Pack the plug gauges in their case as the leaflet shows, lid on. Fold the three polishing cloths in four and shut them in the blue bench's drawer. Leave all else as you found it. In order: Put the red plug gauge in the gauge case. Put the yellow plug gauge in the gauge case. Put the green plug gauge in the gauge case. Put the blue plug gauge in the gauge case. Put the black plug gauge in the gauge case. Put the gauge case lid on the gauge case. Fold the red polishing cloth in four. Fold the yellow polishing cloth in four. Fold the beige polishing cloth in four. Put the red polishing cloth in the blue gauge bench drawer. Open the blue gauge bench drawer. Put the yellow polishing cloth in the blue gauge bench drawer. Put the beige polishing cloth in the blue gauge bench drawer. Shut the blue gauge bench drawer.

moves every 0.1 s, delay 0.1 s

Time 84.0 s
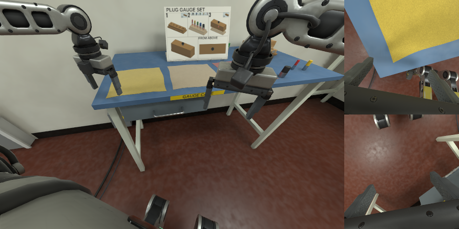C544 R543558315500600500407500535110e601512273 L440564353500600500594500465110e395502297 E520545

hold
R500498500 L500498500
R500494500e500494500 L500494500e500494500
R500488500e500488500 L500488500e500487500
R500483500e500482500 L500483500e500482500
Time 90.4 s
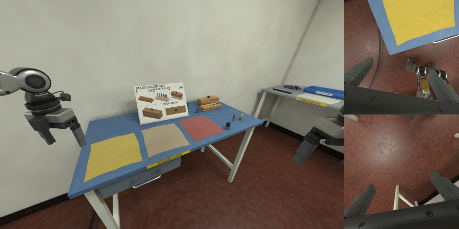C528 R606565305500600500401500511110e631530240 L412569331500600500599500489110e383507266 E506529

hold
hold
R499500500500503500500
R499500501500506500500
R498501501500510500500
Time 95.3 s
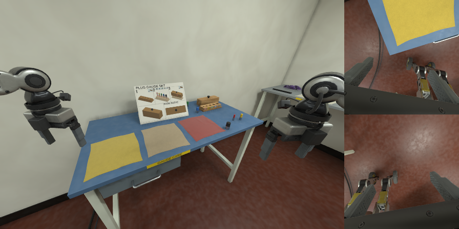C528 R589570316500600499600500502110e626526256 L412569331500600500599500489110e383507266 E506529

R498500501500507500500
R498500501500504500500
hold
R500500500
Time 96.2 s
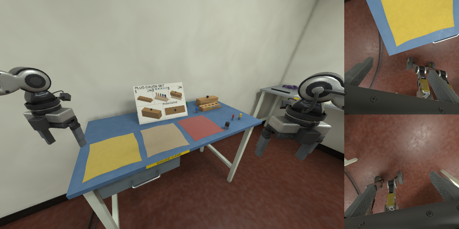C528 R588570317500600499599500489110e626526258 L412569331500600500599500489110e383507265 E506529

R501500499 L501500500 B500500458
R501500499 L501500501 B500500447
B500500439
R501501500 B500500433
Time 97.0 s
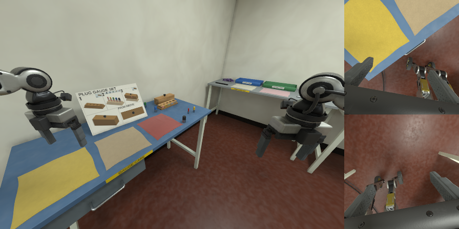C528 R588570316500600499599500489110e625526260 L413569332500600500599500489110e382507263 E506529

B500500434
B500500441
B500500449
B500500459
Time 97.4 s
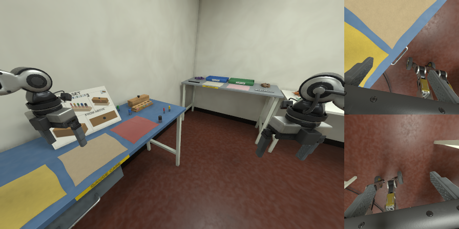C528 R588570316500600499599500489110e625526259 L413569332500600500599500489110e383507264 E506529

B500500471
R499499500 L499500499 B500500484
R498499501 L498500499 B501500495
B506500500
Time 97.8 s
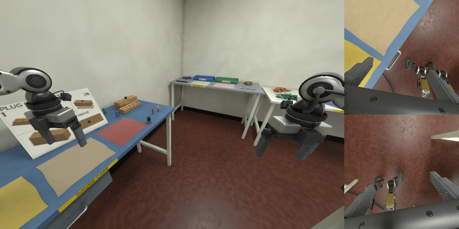C528 R588570316500600499599500489110e626526257 L413569331500600500599500489110e383507266 E506529

B514500500
B523500500
B531500500
B538500499
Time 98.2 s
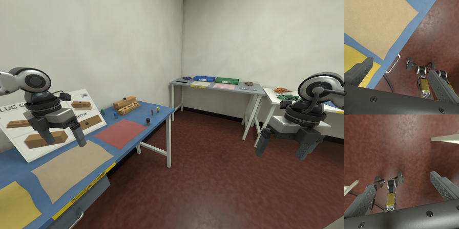C528 R588570317500600499599500489110e626526257 L412569331500600500599500489110e383507266 E506529

B544500499
B550500499
B556500500
B560500500
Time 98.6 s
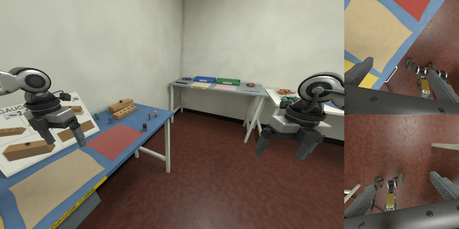C528 R588570317500600499599500489110e626526254 L412569331500600500599500489110e383507263 E506529

B563500499
B566500499
B568500499
B569500499
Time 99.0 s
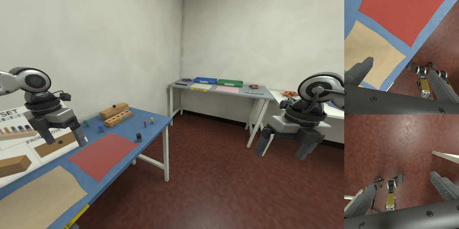C528 R588570317500600499599500489110e625526253 L412569331500600500599500489110e383507262 E506529

B569500499
B567500500
B564500500
B561500499
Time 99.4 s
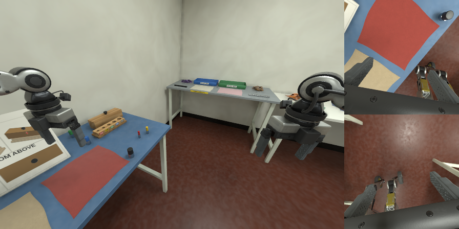C528 R588570317500600499599500489110e625526253 L412569331500600500599500489110e383507262 E506529

B558500499
B553500500
B547500500
B540500499
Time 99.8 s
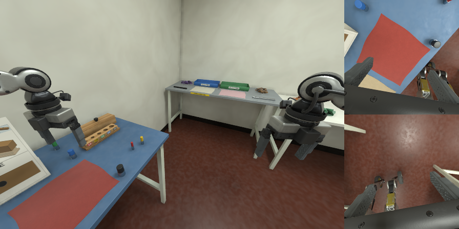C528 R588570316500600499599500489110e626526254 L412569331500600500599500489110e383507263 E506529

B533500499
B525500500
R500500499 B518500500
B510500500
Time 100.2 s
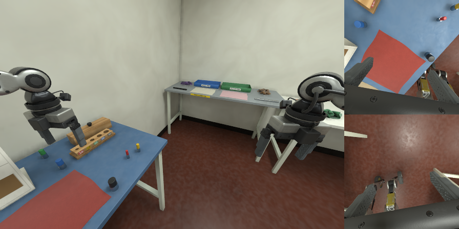C528 R588570316500600499599500489110e626526256 L412569331500600500599500489110e383507264 E506529

B503500502
B501500507
B503500515
B506500524
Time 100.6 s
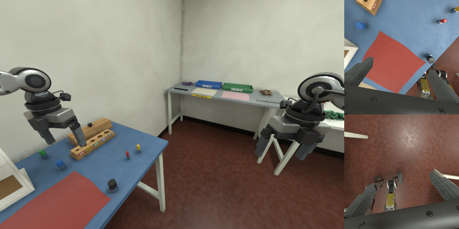C528 R588570317500600499599500489110e626526256 L412569331500600500599500489110e383507267 E506529

B508500532
R499500501 L499500499 B510500540
B512500547
B513501554
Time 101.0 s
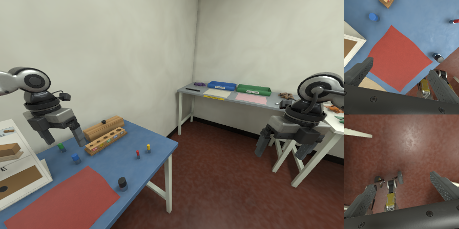C528 R588570317500600499599500489110e626526254 L412568331500600500599500489110e384507267 E506529

B515501560
B516501565
B517501570
L499500500 B517501574
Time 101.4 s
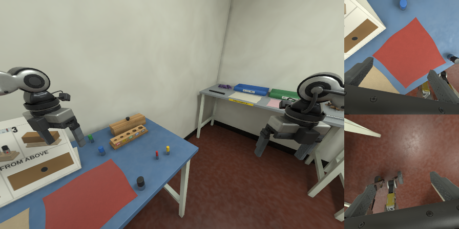C528 R588570317500600499599500489110e627526253 L412569331500600500599500489110e384508268 E506529

B518501577
R499499500 B519502578
B519502580
B519501580
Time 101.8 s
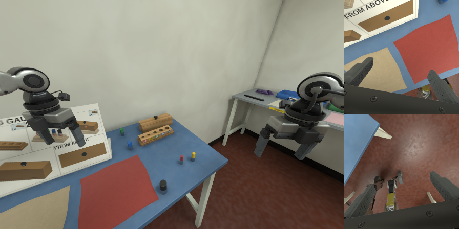C528 R587570317500600499599500489110e627526252 L412569331500600500599500489110e384508268 E506529

R500500500 L500500499 B519501579
B518501578
B518502576
B517501572
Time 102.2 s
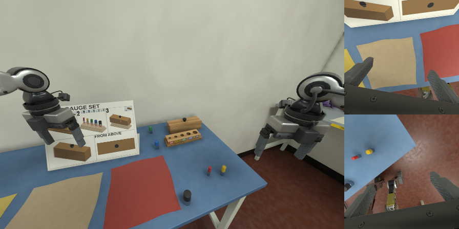C528 R587570317500600499599500489110e626526253 L412569331500600500599500489110e384508267 E506529

B516501567
B515501563
B514501557
B512500551
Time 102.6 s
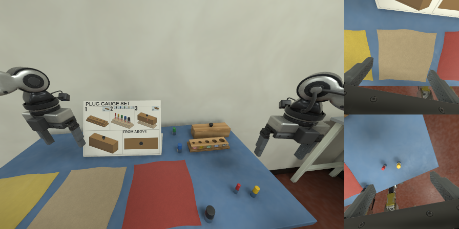C528 R587570317500600499599500489110e626526254 L412569331500600500599500489110e384508267 E506529

L501500500 B510500544
R501500499 B508500536
B507501528
R501500499 L500500501 B505500520
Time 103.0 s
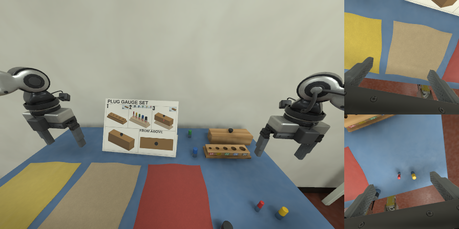C528 R588570317500600499599500489110e626526256 L412569331500600500599500489110e383508266 E506529

B503500512
R501500499 L502499500
hold
L500500500
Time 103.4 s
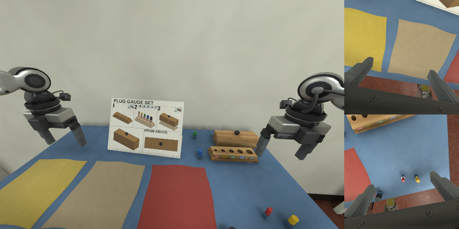C528 R588570317500600499599500489110e626526257 L413569331500600500599500489110e383507265 E506529

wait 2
E495503
E476514
E447530
E421544
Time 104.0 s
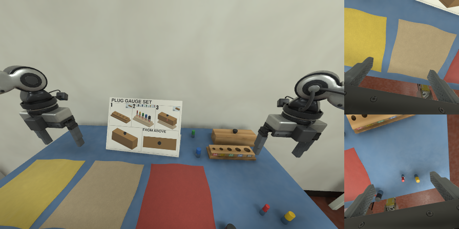C529 R585570319500600499600500492110e625526261 L410568329500600500600500492110e382507262 E504530

E411549
E424542
hold
hold
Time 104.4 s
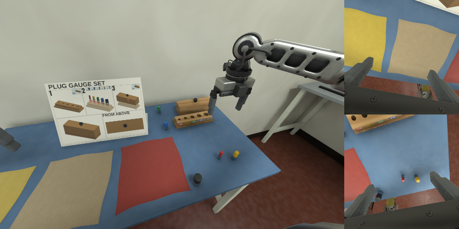C540 R551567344500600499597500526110e608522302 L382565293500600500597500526110e379503221 E484541

hold
hold
hold
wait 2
R501505497501500500495
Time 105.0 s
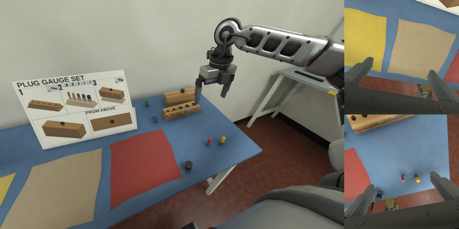C542 R542566348500600499594500533110e602522310 L378564285500600500594500533110e380503213 E480543

R501511493502500501482
R502518489504500502500
R504524485505500502486
R504528482505500502500
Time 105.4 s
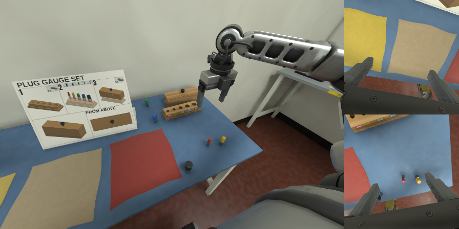C542 R543571345499600503594500533092e605524308 L378564285500600500594500533110e380503213 E480543

R503529480506500502485
R503529480506500502500
R504529481506500502487
R503528482506500503500
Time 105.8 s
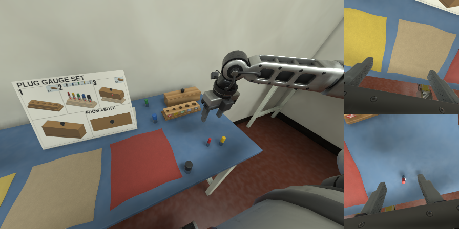C542 R544583336496599512594499533063e612528301 L378564285500600500594500533110e380503213 E480543

R502526483505500503495
R502520487503500502500
R502514491502500501500
R501507496
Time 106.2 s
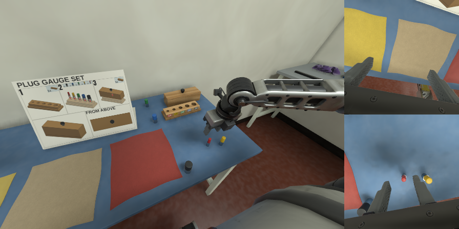C542 R545594329493598519594500533045e616531295 L378564285500600500594500533110e380503213 E480543

hold
hold
R501504500500500500503
R501509500500500500493
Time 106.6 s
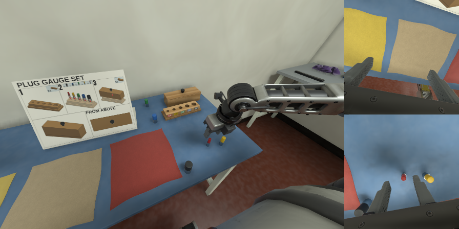C542 R545596328493598520594500533045e617532295 L378564285500600500594500533110e380503213 E480543

R501514501
R500518502501499500496
R501521501
R501520500
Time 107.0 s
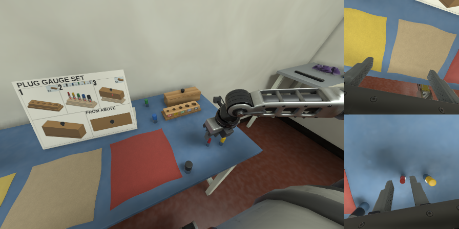C542 R546602328493598521594500534034e617533295 L378564285500600500594500533110e380503213 E480543

R500515500
R500510500
hold
R500501500500500499503
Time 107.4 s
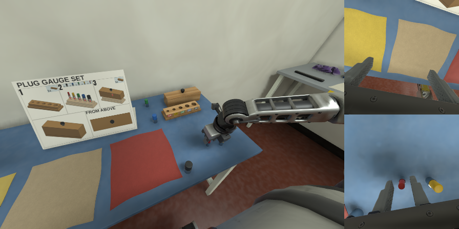C542 R546609329492598521594500534034e616535296 L378564285500600500594500533110e380503213 E480543

hold
R500500501500500500496
hold
hold
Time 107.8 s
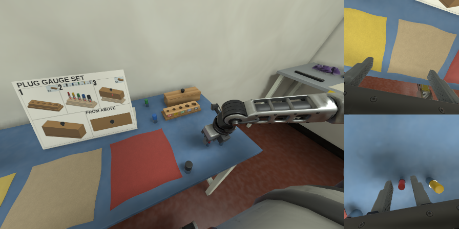C542 R546610329493598521594499534032e615535297 L378564285500600500594500533110e380503213 E480543

hold
R500500499500500500468
hold
hold
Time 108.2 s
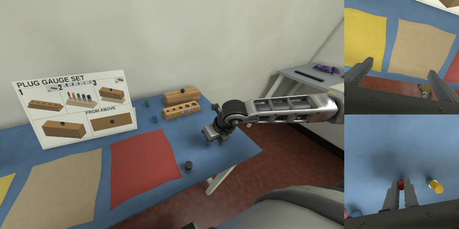C542 R546609329493598521594500534011e616535297 L378564285500600500594500533110e380503213 E480543

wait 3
R500493501
R500485501
R500476500
R499469501
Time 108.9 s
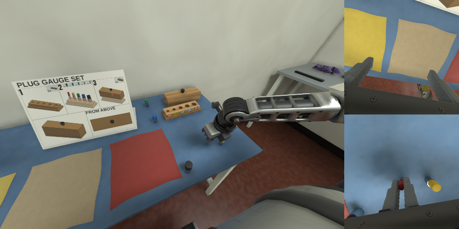C542 R546606329493598521594500534011e616534296 L378564285500600500594500533110e380503213 E480543

R495469505e499491503
R491474510e493492511
R485482517e487495518
R480490523e481497525
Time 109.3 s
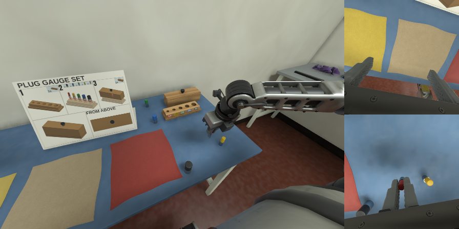C542 R544594331493598521594499534011e615531297 L378564285500600500594500533110e380503213 E480543

R476496527e476498527
R473500530e473498527
R472500530e471498526
R472499530
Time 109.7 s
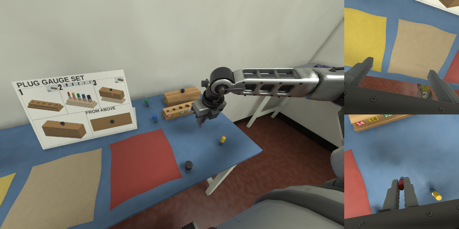C542 R534591343493598520594500534011e605530309 L378564285500600500594500533110e380503213 E480543

R472499529
R472500528
R472499529
R472499530
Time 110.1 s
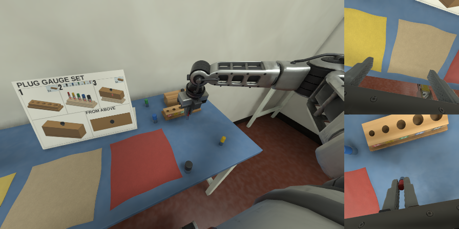C542 R521591356493598520594500534011e592530319 L378564285500600500594500533110e380503213 E480543

R473500530500501501500
R473500530
R473500530
R474500529
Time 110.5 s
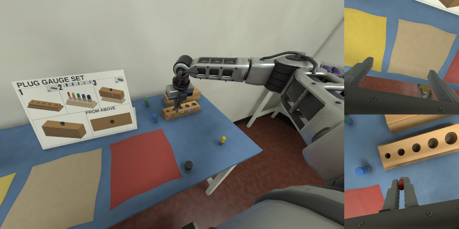C542 R509591370493598520594500533011e577531325 L378564285500600500594500533110e380503213 E480543

R476503526
R481508521
R489512512
R497513504
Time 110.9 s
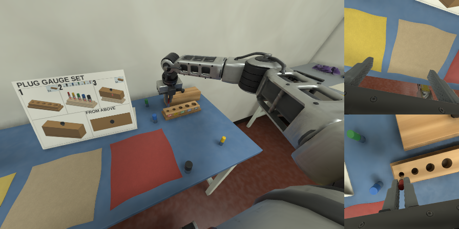C542 R499592381493598520594500533011e561533328 L378564285500600500594500533110e380503213 E480543

R501508500
hold
hold
hold
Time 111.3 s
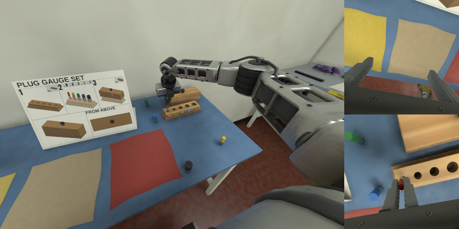C542 R498596382492598520594500533011e560534328 L378564285500600500594500533110e380503213 E480543

R501501500
R501503498
R501505497
R501505498e501499500
R500505499e500498500
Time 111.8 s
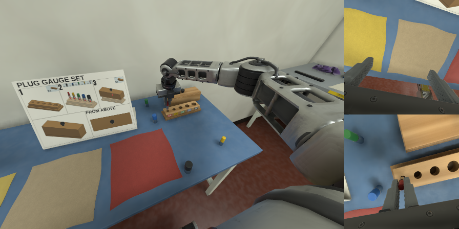C542 R498597381493598520594500533011e561535328 L378564285500600500594500533110e380503213 E480543

R500505500501500500500
R500505500
R500505500
R500506500
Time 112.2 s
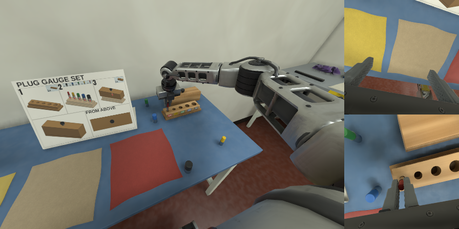C542 R498599381493597521594500533011e561535328 L378564285500600500594500533110e380503213 E480543

R500505500
R500505500
R500505500
R500505500
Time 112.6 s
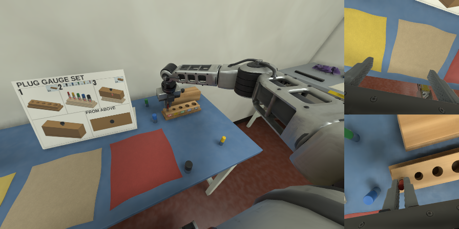C542 R498602381493597521594500533011e560536328 L378564285500600500594500533110e380503213 E480543

R500505500
R500505500
R500506500
R500506500
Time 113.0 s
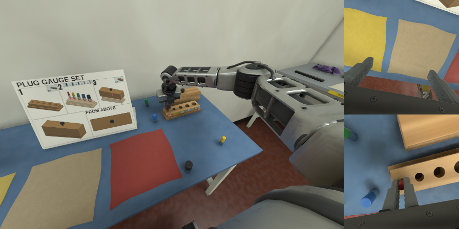C542 R498604381493597521594500533011e560537328 L378564285500600500594500533110e380503213 E480543

R500505500
R500500500
hold
hold
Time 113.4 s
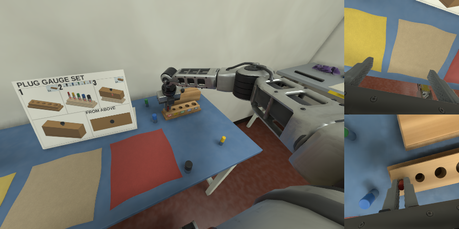C542 R498605381493597521594500533011e560538328 L378564285500600500594500533110e380503213 E480543

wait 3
R500500500500500500515
R500500500500500500511
hold
hold
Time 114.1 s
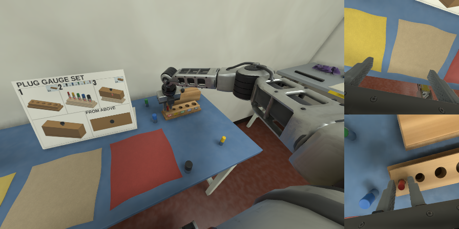C542 R498605381493597521594500533022e560538328 L378564285500600500594500533110e380503213 E480543

hold
hold
R500493500
R499485500500500500505
R499477500
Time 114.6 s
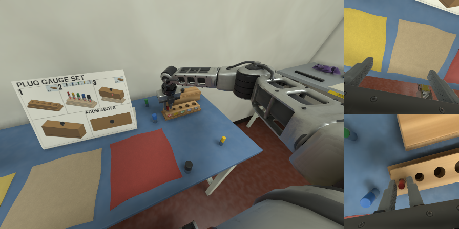C542 R498603381493597521594500533022e560537328 L378564285500600500594500533110e380503213 E480543

R502472498
R509474494
R516480488
R524489481
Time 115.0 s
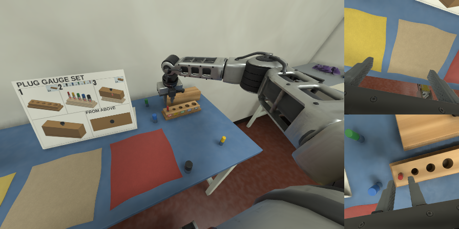C542 R501592379493597521594500533027e564532328 L378564285500600500594500533110e380503213 E480543

R529495477499500500505
R532499475
R533501475
R533502475
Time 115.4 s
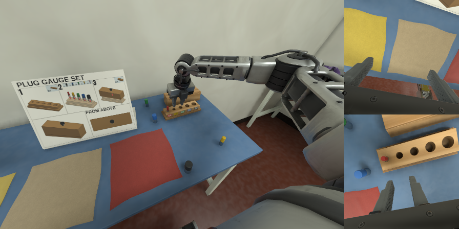C542 R514590368492597521594500533032e579530324 L378564285500600500594500533110e380503213 E480543

R533501475
R532501474
R531502474499500499506
R532501474
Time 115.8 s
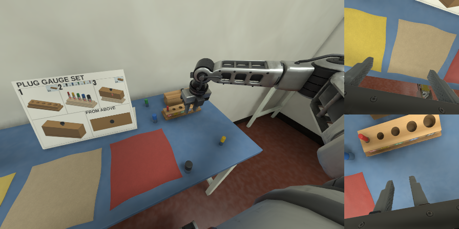C542 R528590357493597521594500533032e595530316 L378564285500600500594500533110e380503213 E480543

R532500475
R532499475
R532499475
R533500474
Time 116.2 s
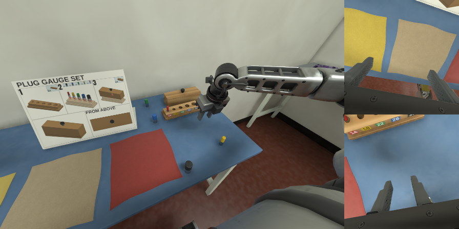C542 R540590347493598521594500533038e609530305 L378564285500600500594500533110e380503213 E480543

R534501474500500500505
R532502475
R529504476499500500500
R521511483
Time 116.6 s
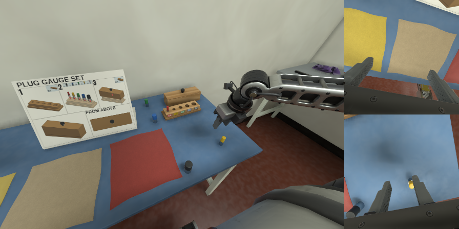C542 R556591334493598521594500533043e621531288 L378564285500600500594500533110e380503213 E480543

R513518490
R506520496
R502516500
R500509500500500500503
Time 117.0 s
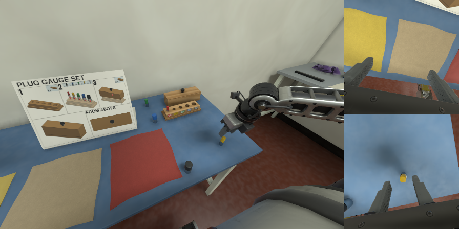C542 R561598330493598520594500533043e624531279 L378564285500600500594500533110e380503213 E480543

hold
hold
hold
R500500501500500500503
R500500501500500500503
